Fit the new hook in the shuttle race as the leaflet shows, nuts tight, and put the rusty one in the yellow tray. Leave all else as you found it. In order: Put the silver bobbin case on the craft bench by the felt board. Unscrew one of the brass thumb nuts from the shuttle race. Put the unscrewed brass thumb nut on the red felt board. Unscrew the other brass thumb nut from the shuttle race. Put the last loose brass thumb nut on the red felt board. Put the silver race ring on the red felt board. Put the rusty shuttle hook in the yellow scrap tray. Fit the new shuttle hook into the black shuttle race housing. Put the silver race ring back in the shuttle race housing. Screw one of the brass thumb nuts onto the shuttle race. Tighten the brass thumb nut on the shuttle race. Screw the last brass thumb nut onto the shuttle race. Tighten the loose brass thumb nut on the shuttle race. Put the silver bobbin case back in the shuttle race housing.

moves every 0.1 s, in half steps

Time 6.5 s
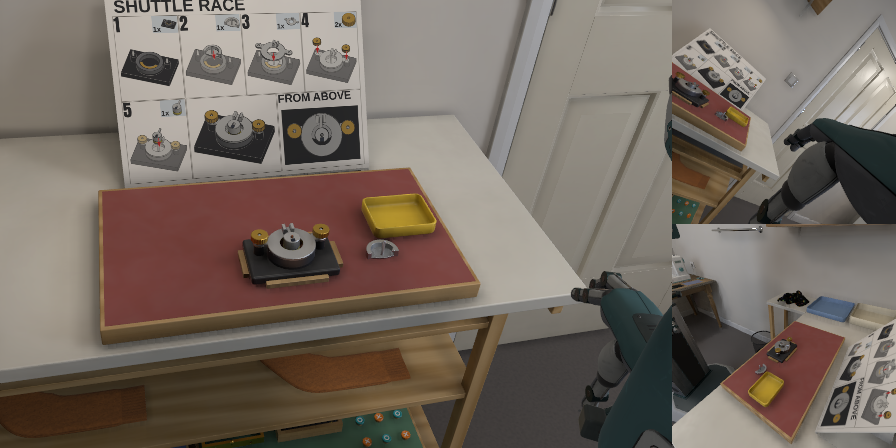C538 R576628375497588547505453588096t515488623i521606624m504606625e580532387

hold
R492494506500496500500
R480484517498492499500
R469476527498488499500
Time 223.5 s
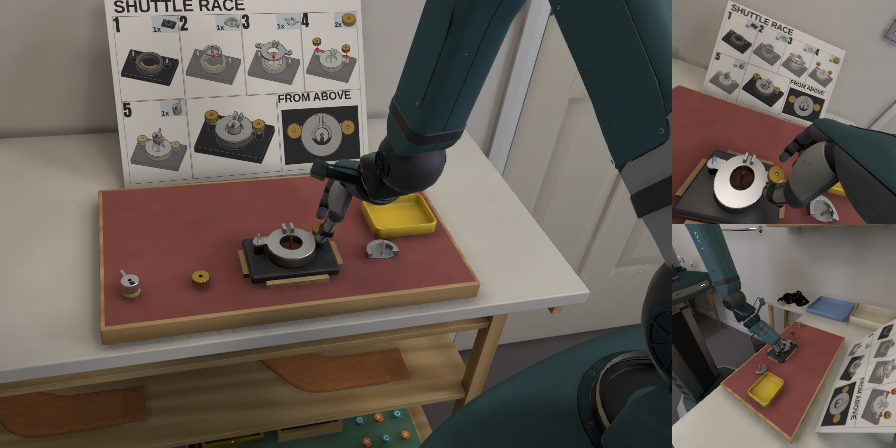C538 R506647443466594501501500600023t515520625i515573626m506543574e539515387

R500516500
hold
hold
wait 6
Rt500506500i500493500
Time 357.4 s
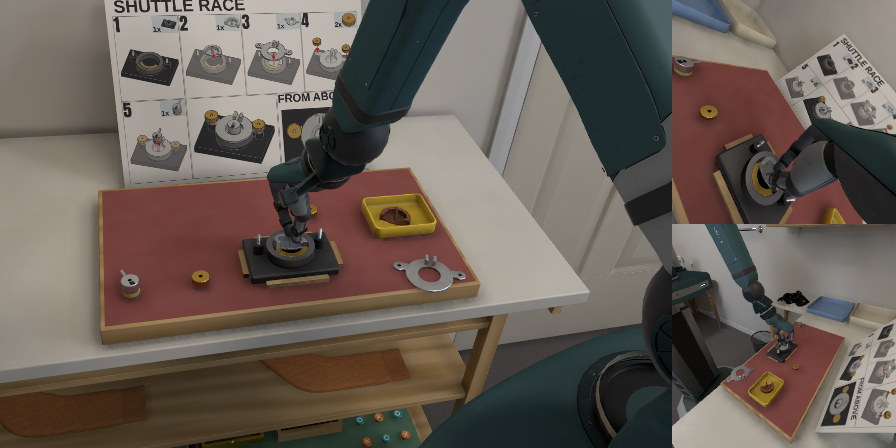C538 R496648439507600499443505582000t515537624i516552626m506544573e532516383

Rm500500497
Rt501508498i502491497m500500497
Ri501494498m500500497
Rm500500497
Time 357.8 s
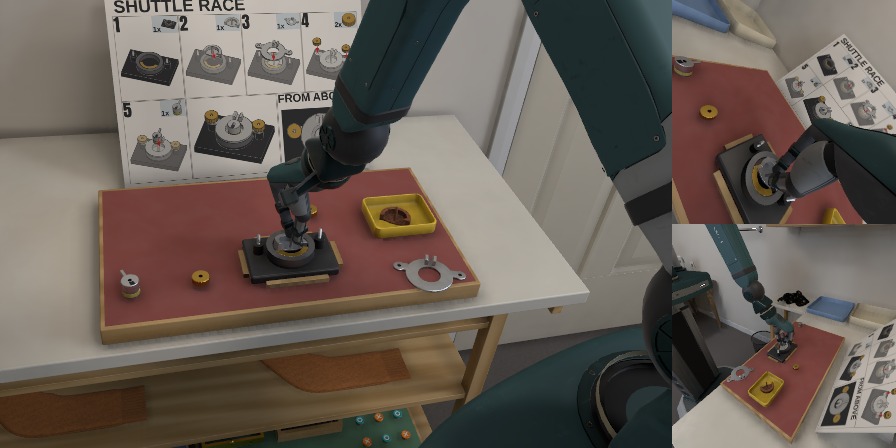C538 R496648439507600499443505582000t515535625i518549625m506544570e532516383

hold
R500498500504500501500i501496499m500500497
R501496498505500504500
R503494497505500504500
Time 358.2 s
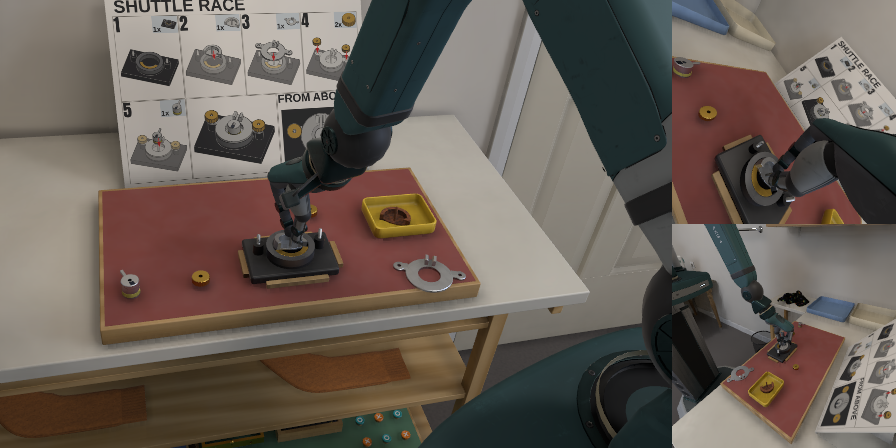C538 R495647439506600501443503582000t515536625i517550625m506544566e532515383

R503494497507500504500t502510497m500500497
R502492499509498505500
R501492498511498505500
R501492496511500505500i501493497m500501498
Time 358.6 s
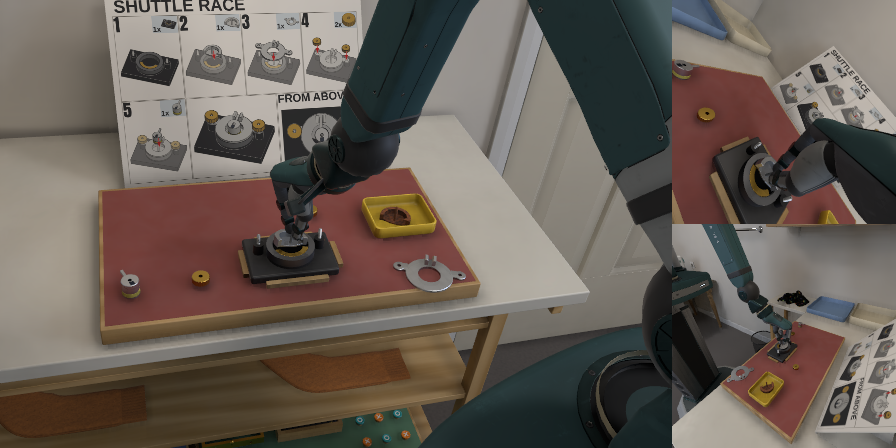C538 R496646439502600508442495581000t515537625i518551626m506544564e533514382

R503492497509500505500
R502494501507500504500
R500494506505500504500
R500496508505500504500
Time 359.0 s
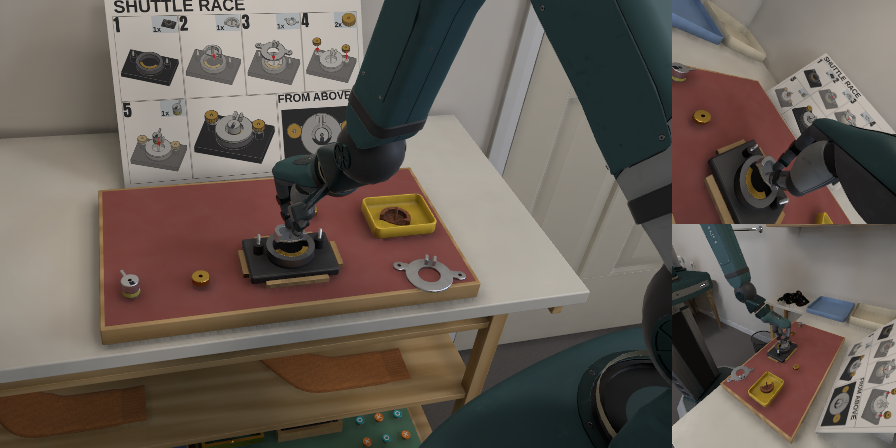C538 R496644439500599513443490581000t515537624i518552626m506545562e533514382

R500496506
R501496504502500501500
R501498502502500501500
hold
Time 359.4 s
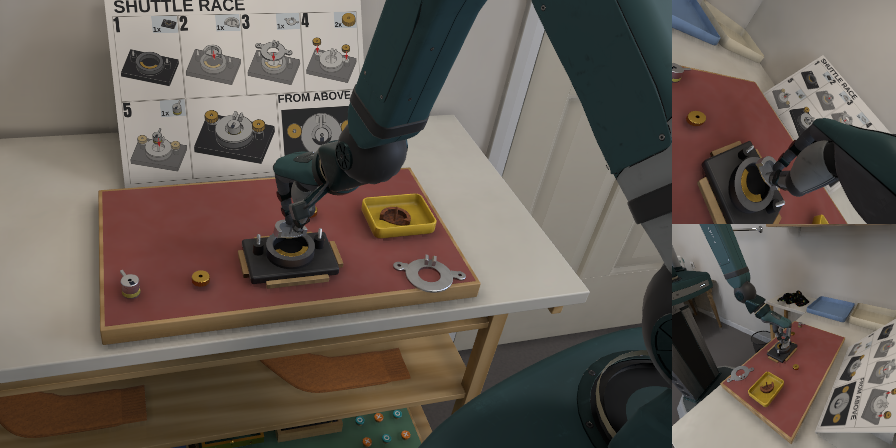C538 R496644440499599514443488581000t515538624i518552626m506545562e533514382

hold
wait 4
Rt503509497i500492498
hold
R499500502
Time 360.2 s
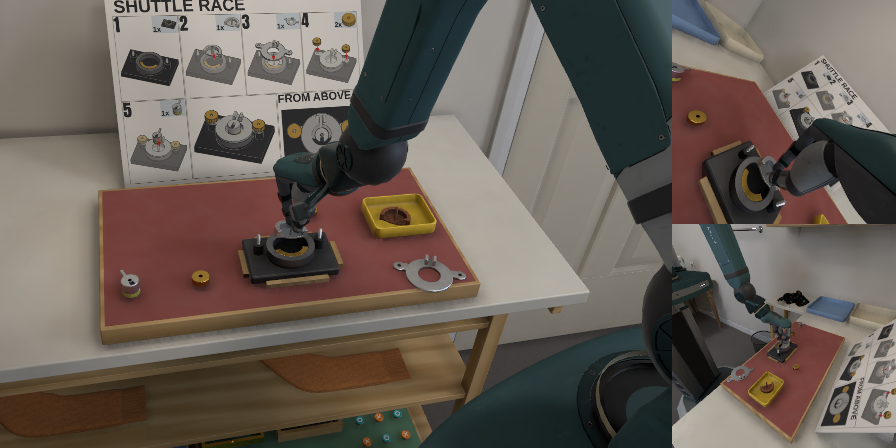C538 R496644440499599514443487581000t516538624i517553626m506545562e533514382

R499502502
R501504504
R501504504
R499504502499502502500
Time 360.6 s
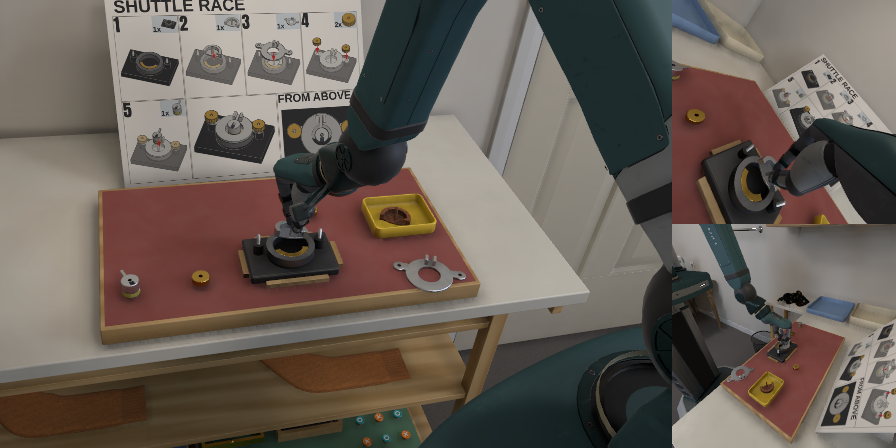C538 R496645441499599514443488581000t517538624i516553626m506545562e533515383

R498504499
R497504497
R497504497
R497504497498500501500
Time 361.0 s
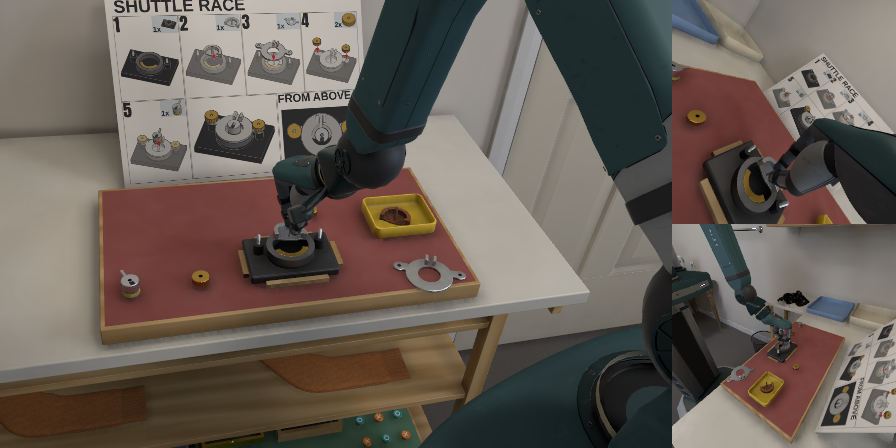C538 R496645440498599514443487582000t517538624i516553626m506545562e533515383

R496504499498502501500
R498502499496506505500t500508497
R502500501495512509500
R504500501492516512500
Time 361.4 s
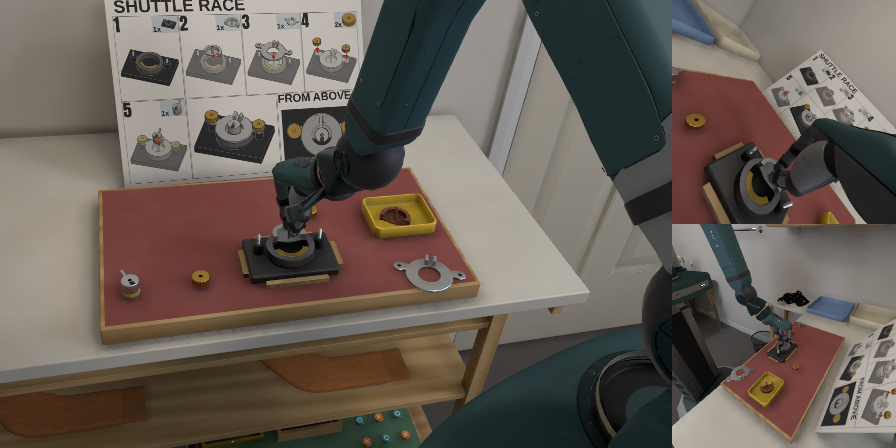C538 R495646440496599512446488583000t516538624i516553626m506545562e533516383

R504500501491520516500
R504502501491522518500
R504502501493522519500
R502500501494518515500
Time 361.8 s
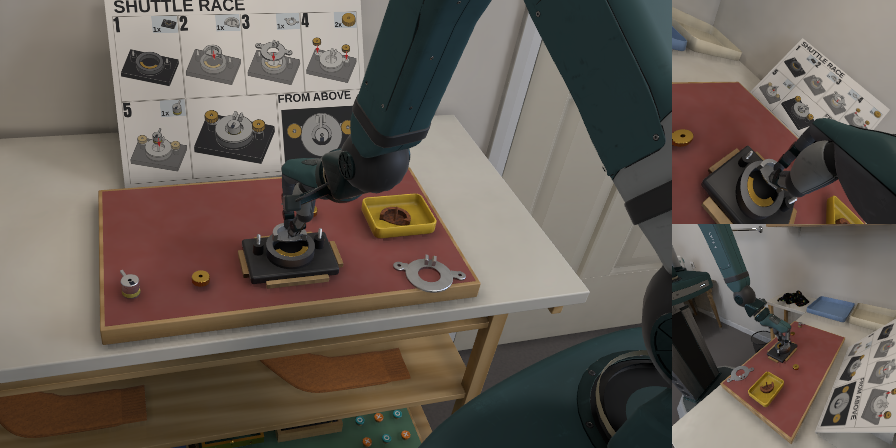C538 R495646440486599508460488591000t515538624i516553626m506545562e533516384

R502500501494516513500
R502498501
R502496501499504504500
hold
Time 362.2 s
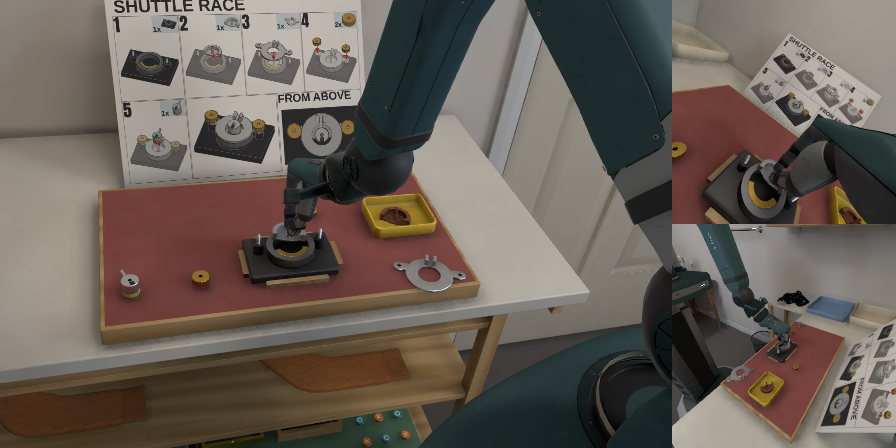C538 R495646440479598506470488595000t515538624i516553626m506545562e534516384

hold
hold
hold
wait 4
R500500500501494496500
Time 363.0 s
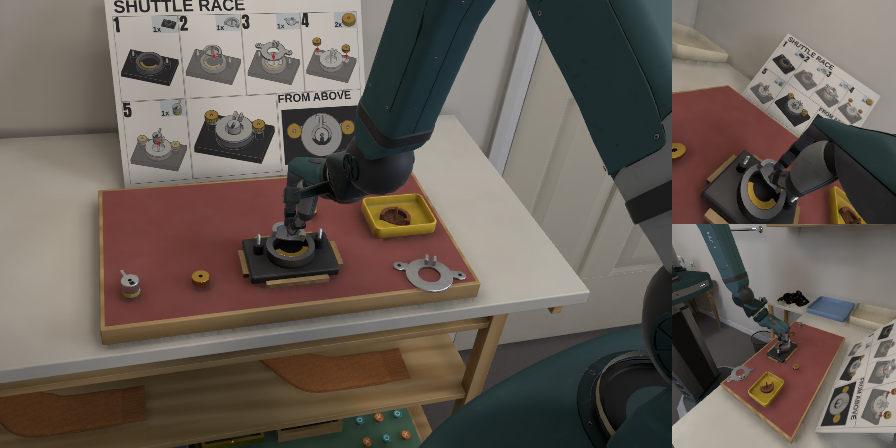C538 R495645440479598506470488595000t515538624i516553626m506545562e534516384

R498500499503488490500
R496500499506484487500
R496500499506482485500
R496500499506484487500
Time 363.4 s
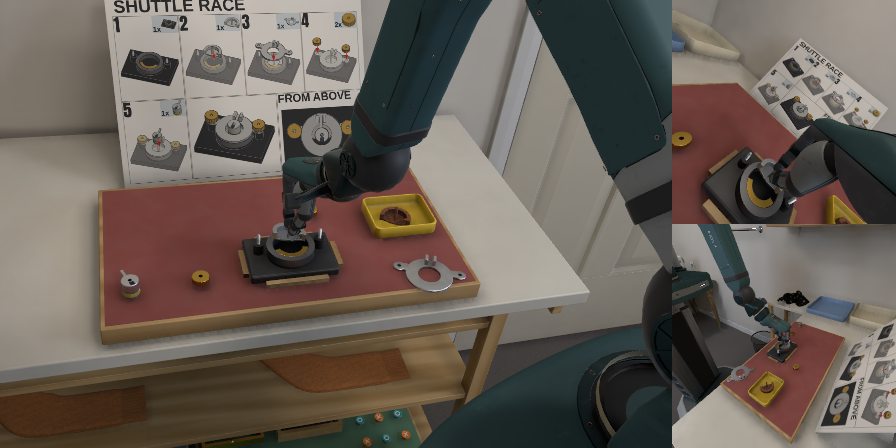C538 R495645440487599508460487591000t515538624i516553626m506545562e533515384

R496500499505486489500
R496500499504490493500
R498502499
R501504498500500500500
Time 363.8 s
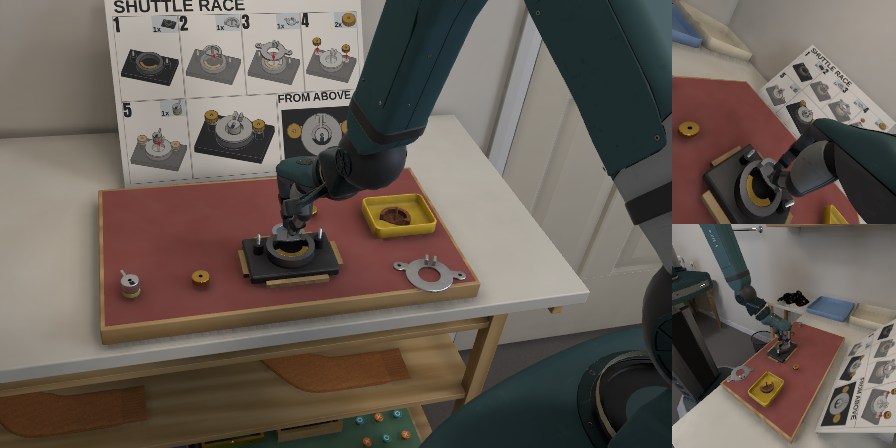C538 R495646440492599510453487587000t515538624i516553626m506545562e533515383

R501504498
hold
hold
hold
hold
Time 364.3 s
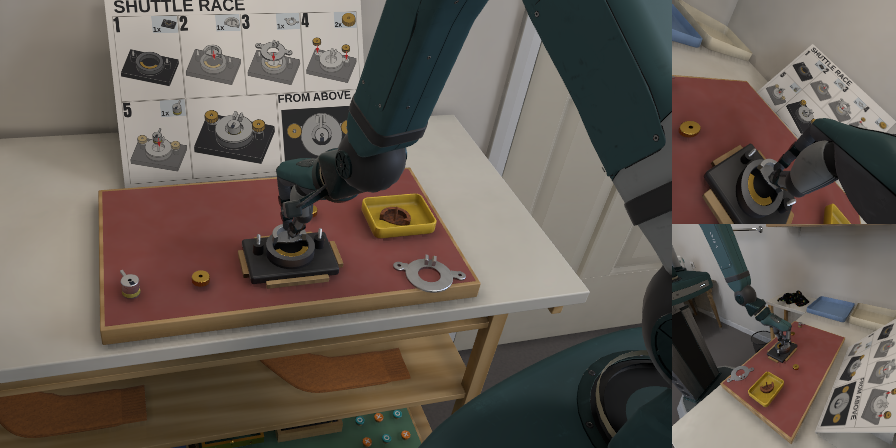C538 R495646440491599510453488587000t515538624i516553626m506545562e533516384

hold
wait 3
R501500496505500504500
R504502495509500505500
R505502491510500507500
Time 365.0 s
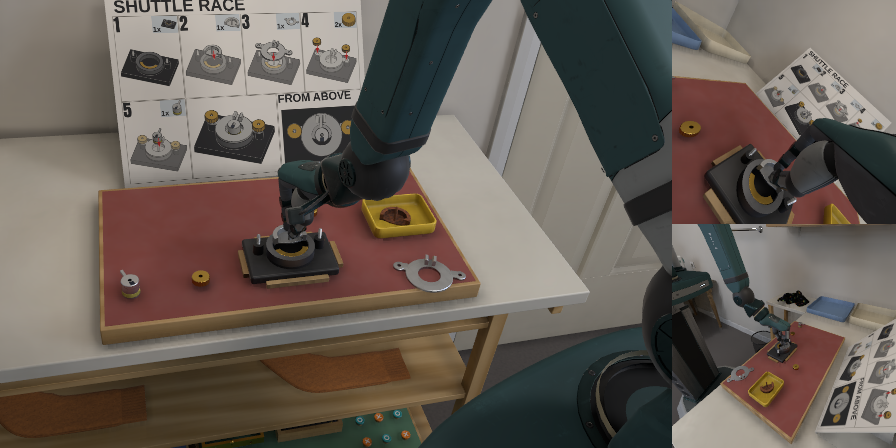C538 R495646439489598514453483587000t515538624i516553626m506545562e533516384

R505502491512500508500
R504500493512500508500
R504502495511500505500
R502504494509498505500
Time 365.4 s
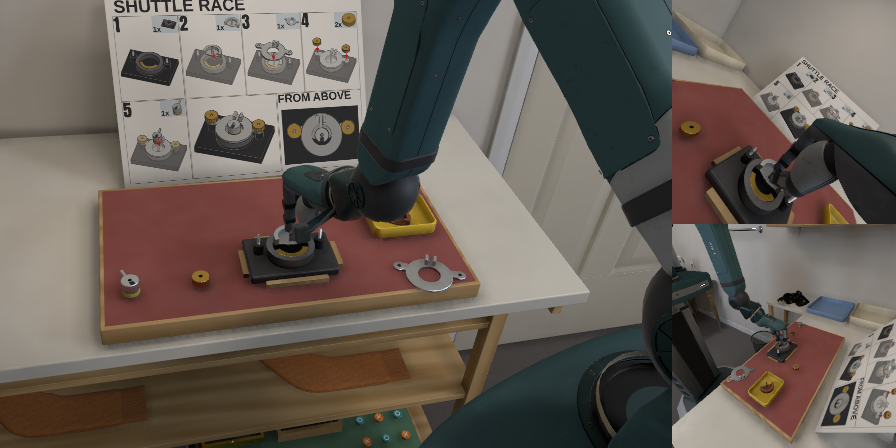C538 R496646438485596521454474585000t515538624i516553626m506545562e532518385

R502504492512498503500
R502504494512498503500
R502502494509498505500
R501502496505500504500
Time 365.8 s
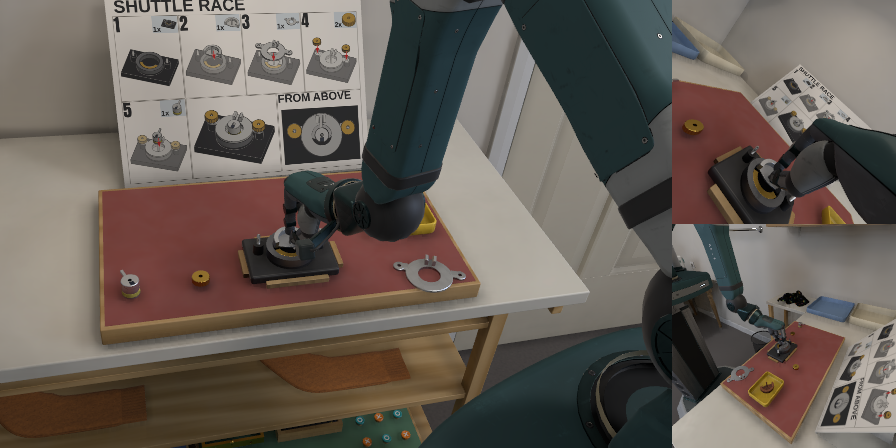C538 R496647437482595527454467582000t515538624i516553626m506545562e531520386

hold
hold
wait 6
R502498501
R502496501
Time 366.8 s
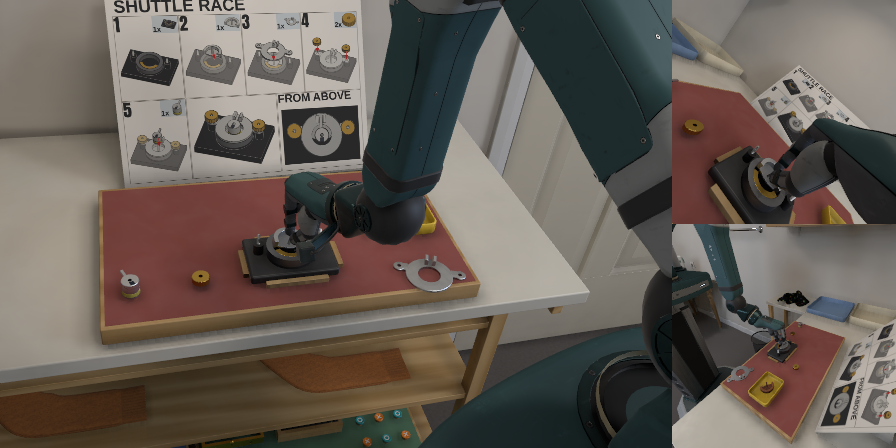C538 R496647437481594528454466582000t515538624i516553626m506545562e531520386

hold
R502498501
hold
R504500501
R502502499500500500500
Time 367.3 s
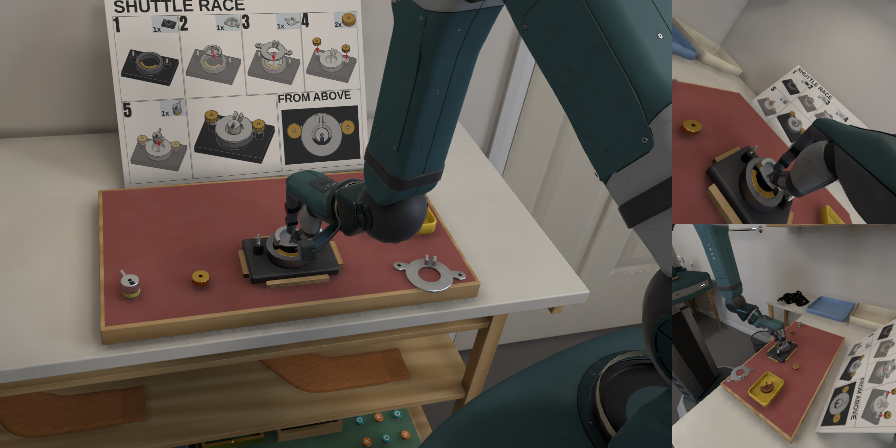C538 R497646437482594528454466582000t515538624i516553626m506545562e531520386

hold
R500504500
R500506500
hold
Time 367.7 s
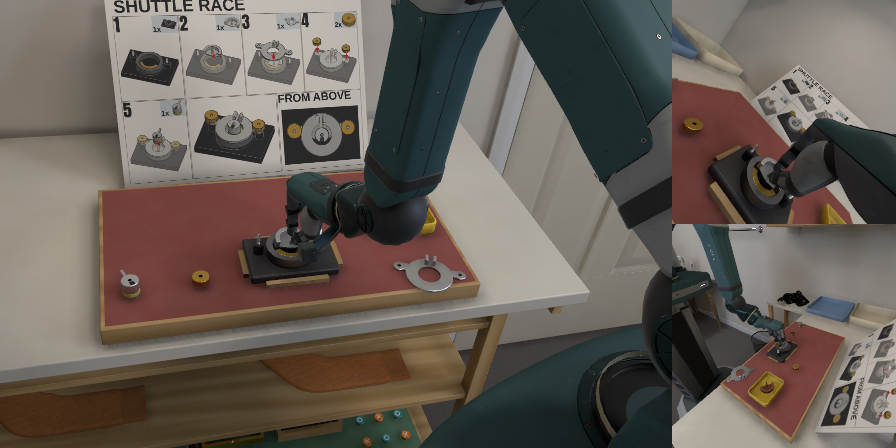C538 R497647437482594528454466582000t516538624i516552626m506545562e531521386

R500504500
hold
hold
hold
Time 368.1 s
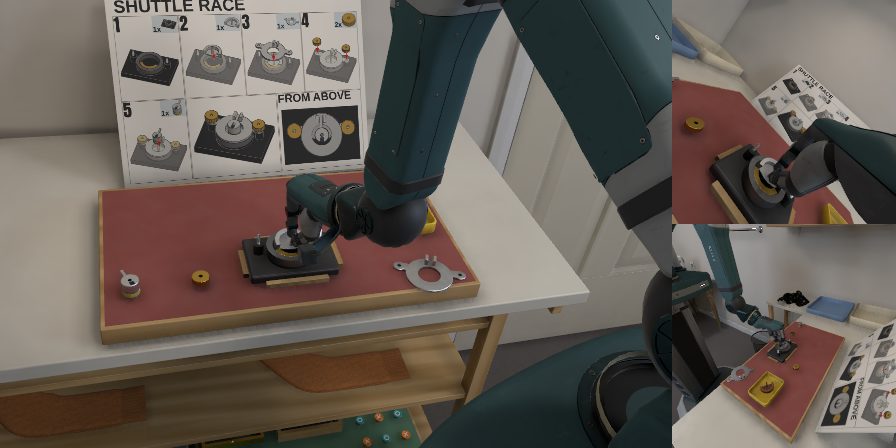C538 R497647437482594528454466582000t516538624i516552626m506545562e531521387

hold
hold
hold
Rt500507498i502491497
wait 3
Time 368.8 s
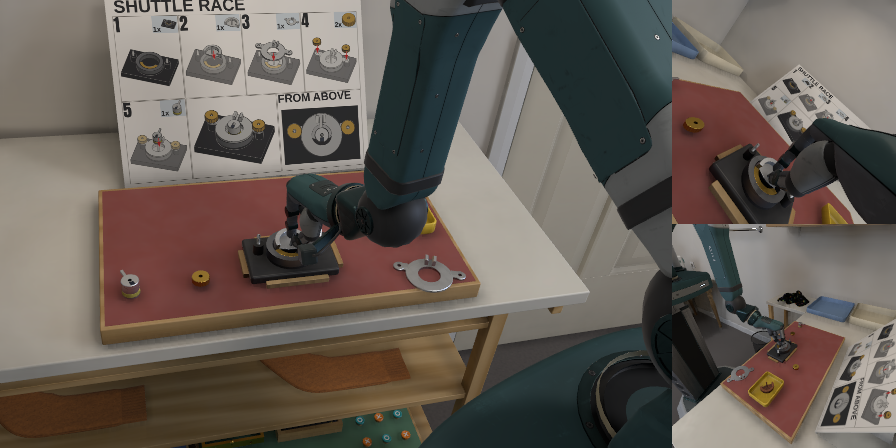C538 R497647437482594528454466582000t516537624i517552626m506545562e531521387

R499500502
R499498502501498498500
R499498502503496497500
R498500499504496495500
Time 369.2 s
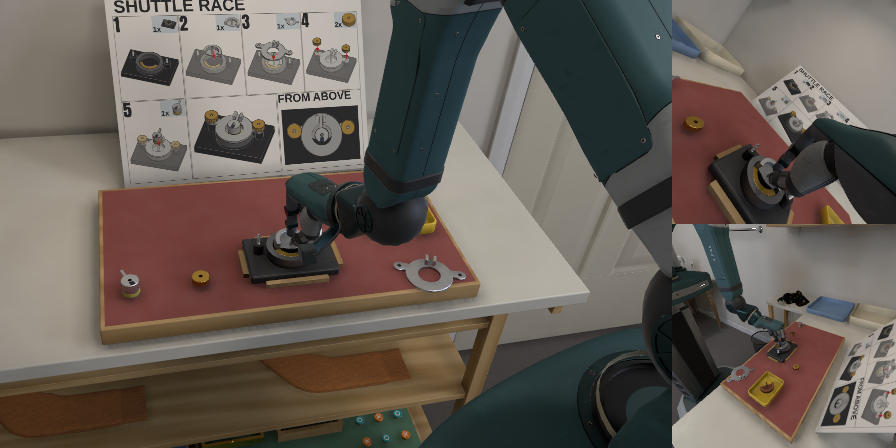C538 R497647437483594529453466582000t516537624i518552626m506545562e531521386

hold
R499502502501498498500
R500502500
R500504500
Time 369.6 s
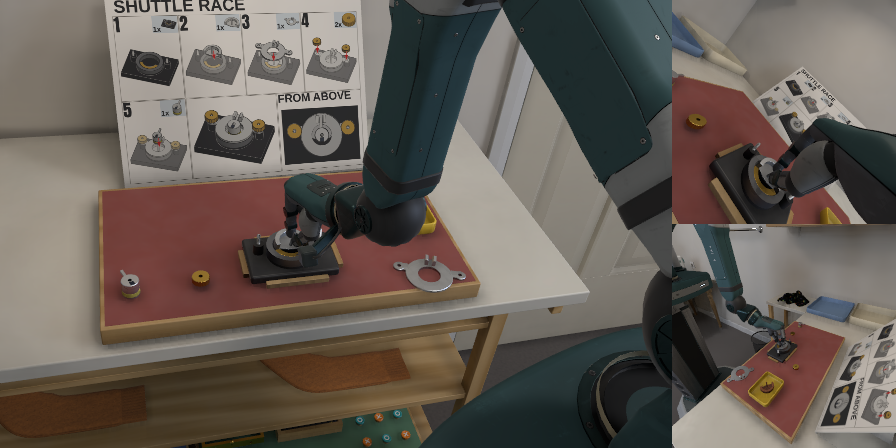C538 R497647437484594530451466580000t516537624i518552626m506545562e531521387

hold
hold
hold
hold
R499502502
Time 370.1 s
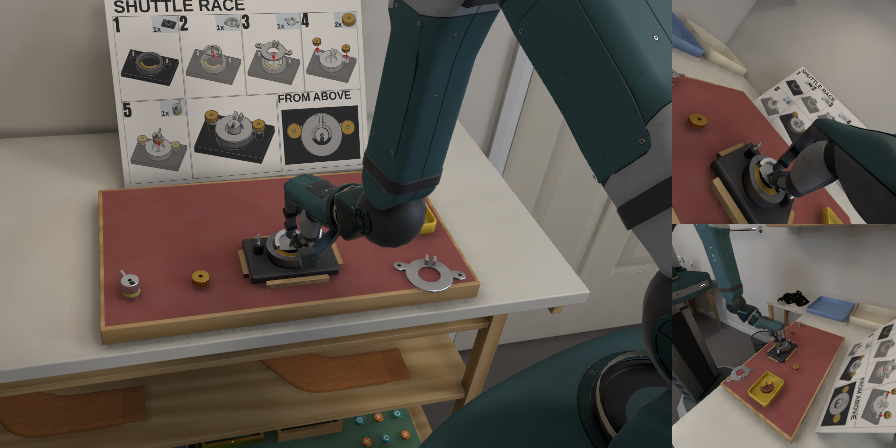C538 R497648437484594530451466580000t516537624i518552626m506545562e531521387

hold
hold
hold
R499502502497500497500
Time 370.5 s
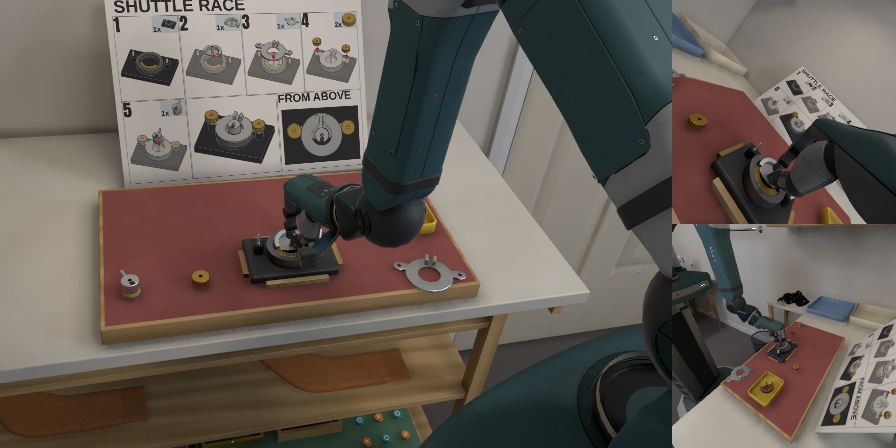C538 R497648437484594529451466581000t516537624i518551626m506545562e531521387

R499502504493500496500
R499502504489500495500
R496502505489500495500
R496500505489500495500t501509497
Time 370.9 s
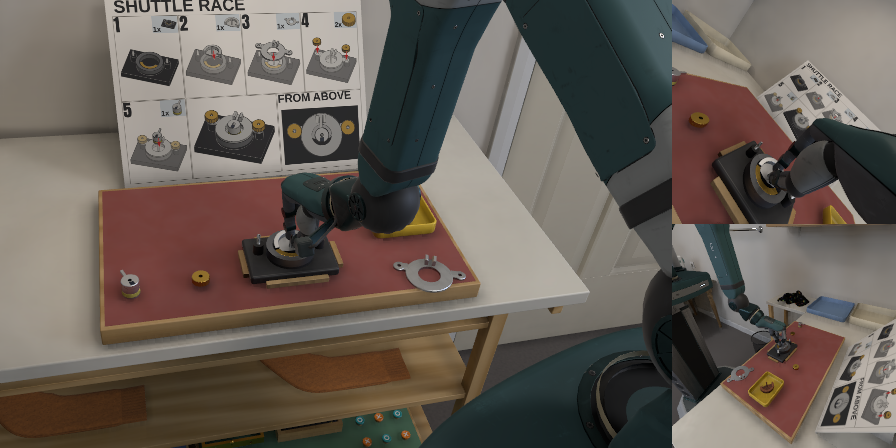C538 R496648438487597523450474583000t515537624i518551626m506545562e531520386

R497500503489500495500
R499500502491500495500t503508498i500495498m500500501
R499500504491500495500t502505499i500497499m500500502
R499502504491502495500t502504499m500499503
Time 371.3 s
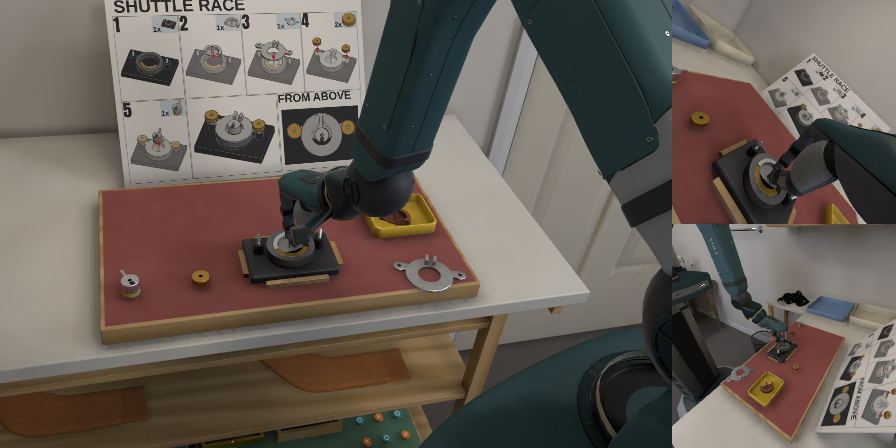C538 R496648438491598516449481584000t516539624i517552626m506545563e532518385

R499502504490502497500t501503499m500499504
R499502502492502498500
R499504502495500496500
R499504502497500497500
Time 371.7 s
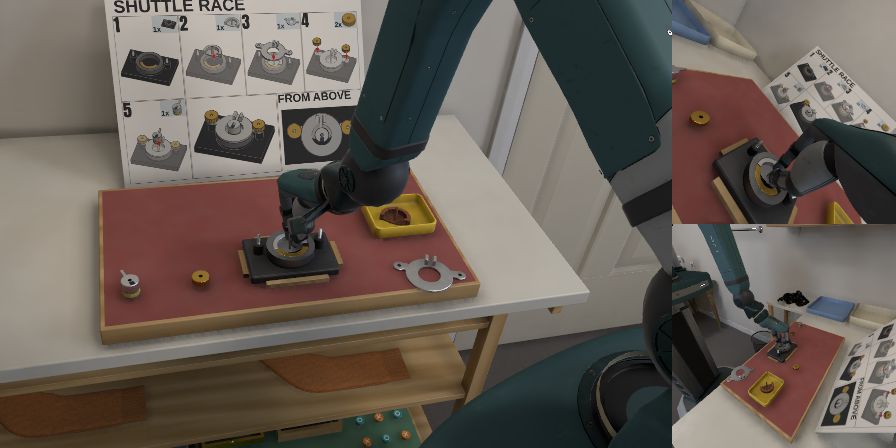C538 R496649438493599512450486585000t516538624i517551626m506544567e532518385

R499504502496500499500
hold
R498502499498500499500t501506499i500496499
Rt501506498i500495498
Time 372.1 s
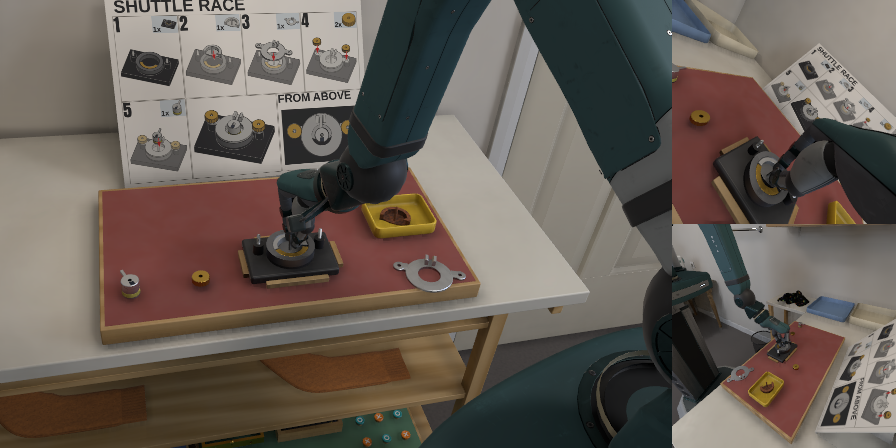C538 R496649438494599510450488586000t515538624i517551626m506544567e532518385

Rt502507498i501494498m500500499
Rt502508497i501493498m500500498
Rt503509497i501495498m500500497
hold
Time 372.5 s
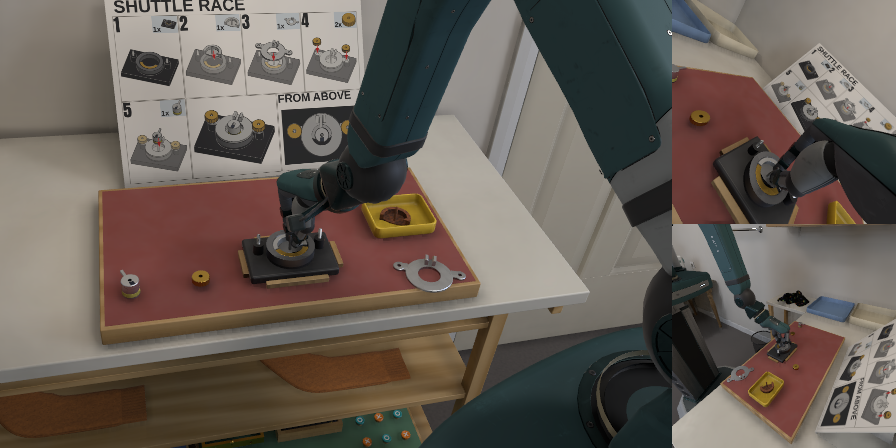C538 R496649438494599510450488586000t515538624i517550625m506544565e532518385

Rt503508498m500501498
hold
Rt502506498i501495498
Rt501502499i500498499
Rt500499500i500501500m500499501
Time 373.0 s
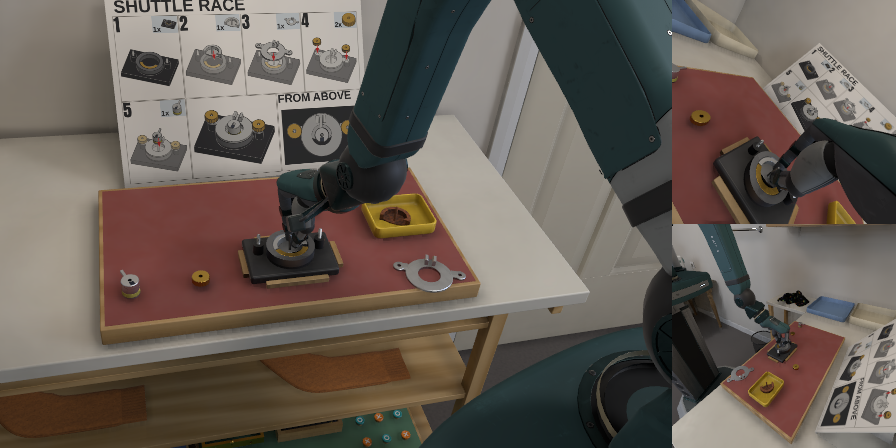C538 R496649438494599510450488586000t515538624i517551625m506545563e532518385

Rt500497500i500503500
Rt500495500i499505500
Rt501493500i499509500m500500502
Rt501494500m500497504
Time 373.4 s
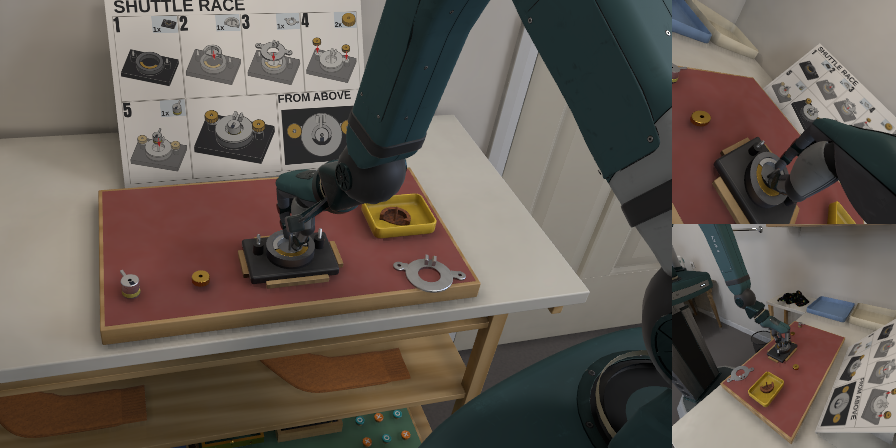C538 R496650438494599510450488586004t515532624i516557625m506544565e532518385

Rt500499500m500499507
Rm500501505
R500494500m500501504
R500486500m500501503
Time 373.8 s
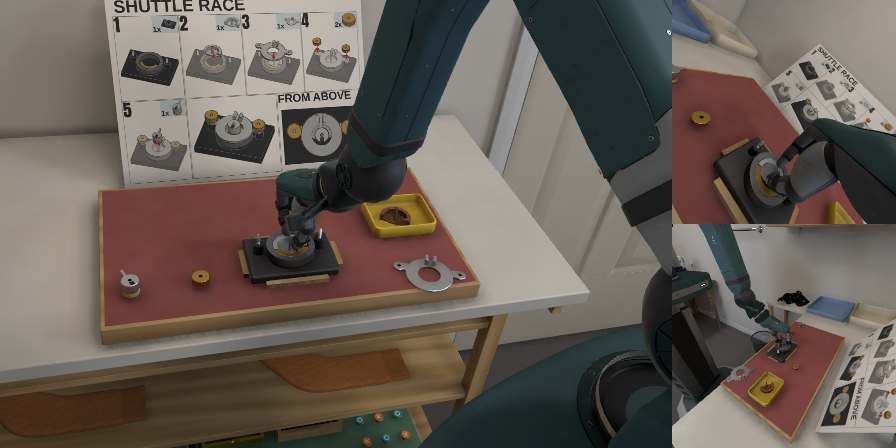C538 R496649438494599510450488586005t515532624i516561625m506544571e532517385

R502482501
R502482501m500500502
R511480499500502500500
R521476498499506502500
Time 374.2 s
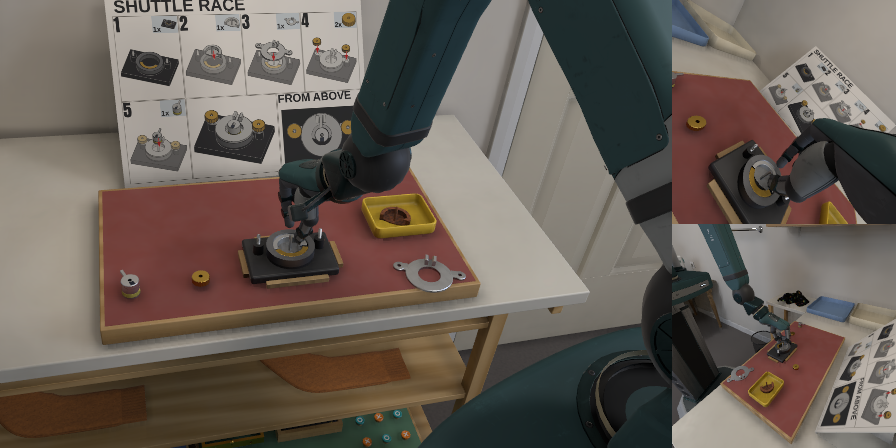C538 R497645438494599510451488586005t515532624i516561625m506543574e533514383

R527472500499508502500
R527474500499508502500
R518482501
hold
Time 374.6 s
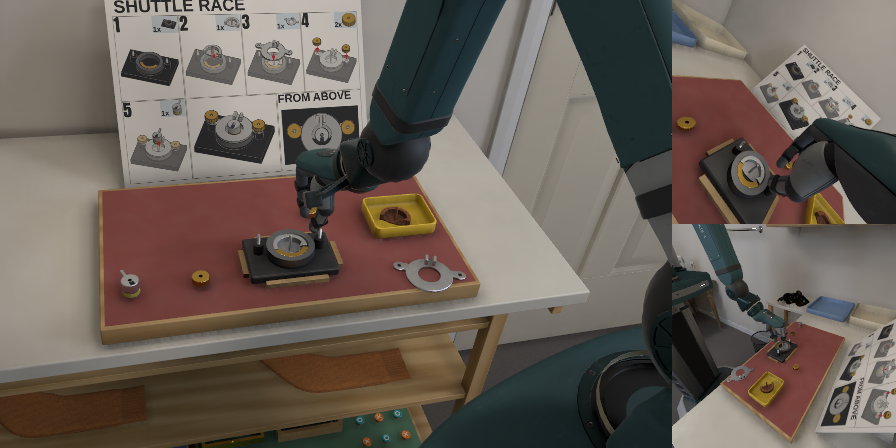C538 R501640438493599510455488588005t515532624i516561625m506543574e537510380

hold
R500500500
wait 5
R536500498498512506500t500495500i499505500
R571500498497524510500t500484500i499516500
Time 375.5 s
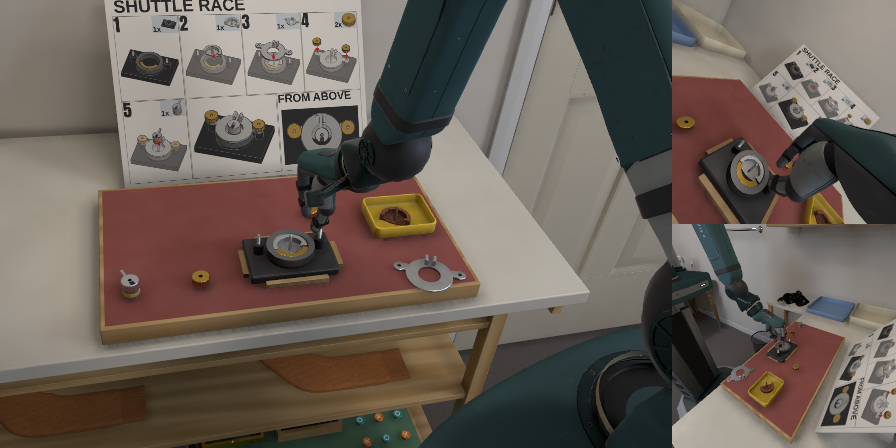C538 R503640438492599510457487590006t515532624i516562625m506543574e538510381

R588502497497530512500t500472500i499528500
R585506495497528510500t501472500i500527500
R581508494497528510500t500481500
R579508494497528510500
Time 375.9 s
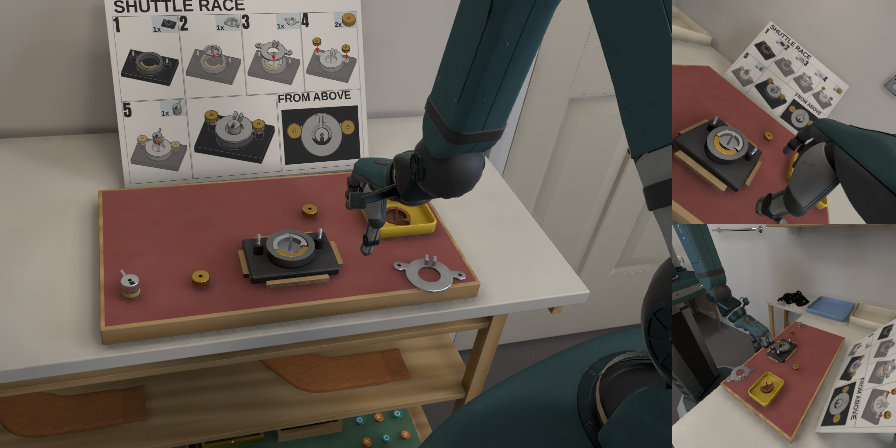C538 R520641437486599510477487597050t515503624i515591626m506543574e546509383

R577510493497528510500t500497500
R574514495495528509500i500501500
R571516493497526510500
R567518492498524508500
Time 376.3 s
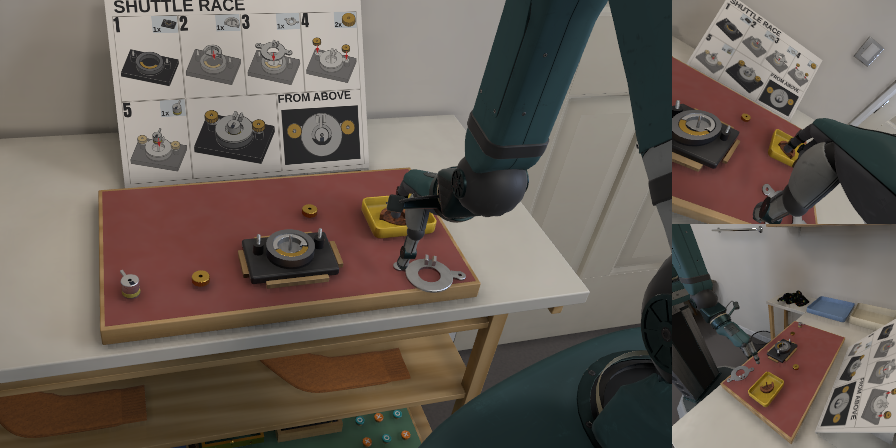C538 R534644436481598511498488599054t515500624i515594625m506543574e552510386

R558520494498520506500
R547522497499516504500
R534522497499512502500
R524524497
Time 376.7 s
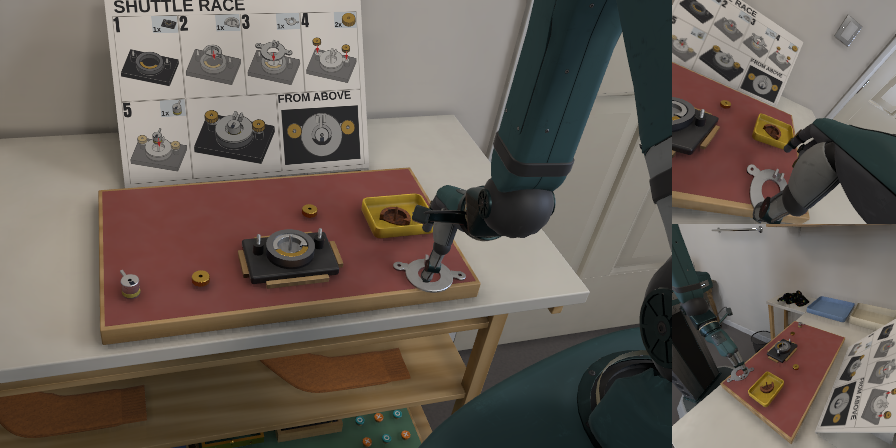C538 R544648434479597512510489599054t515500624i515594625m506543574e557513390

R515524498500504500500
R510524501
R506516502
hold
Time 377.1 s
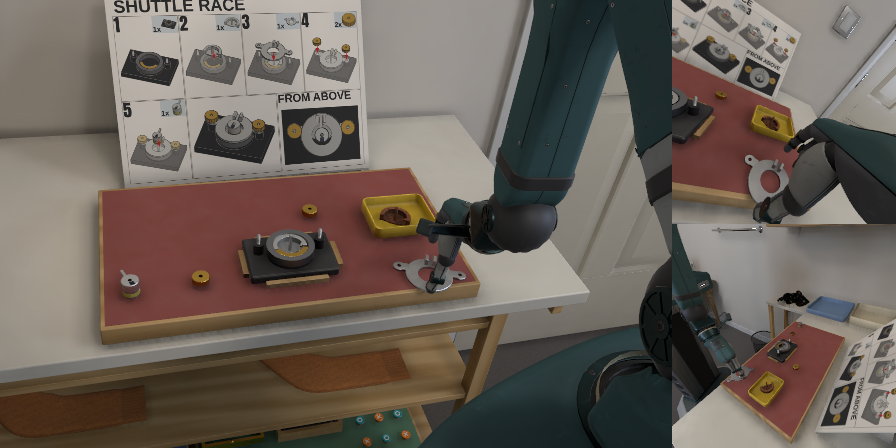C538 R546652434479597513512490599054t515500624i515594625m506543574e558517393

hold
hold
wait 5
R501506498
R501514498
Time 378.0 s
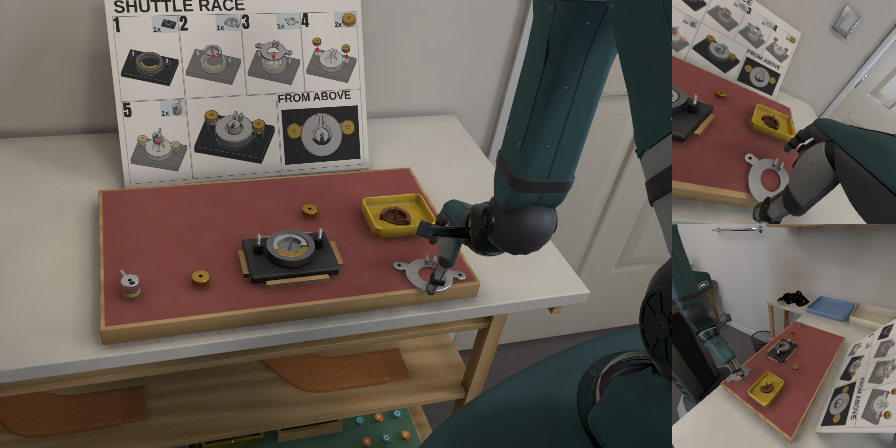C538 R546653434479597513512489599054t515500624i515594625m506543574e558518393

R500518500
R500518500
R500516500
R501516498
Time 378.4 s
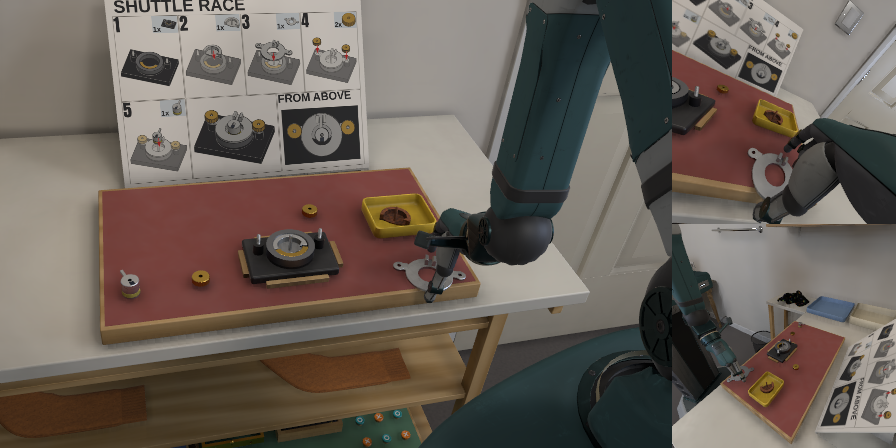C538 R546657434479597513512489599054t515500624i515594625m506543574e557521396

hold
hold
hold
Rt500506500i500495500
hold
